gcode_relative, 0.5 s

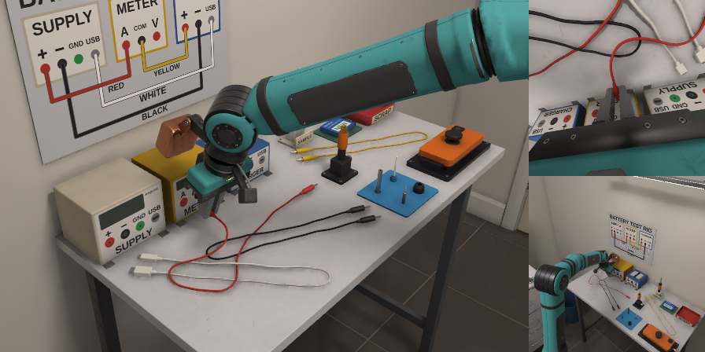R 771 44 52, 32 -12 -94, 32 95 -1, 10. Camera 320 771 658, 36 -77 -53, -90 -43 1

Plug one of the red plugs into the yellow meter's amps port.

G91 G1 X11.9 Y-0.8 Z-0.1 A0.1 B0.1 C0.2 S0.0
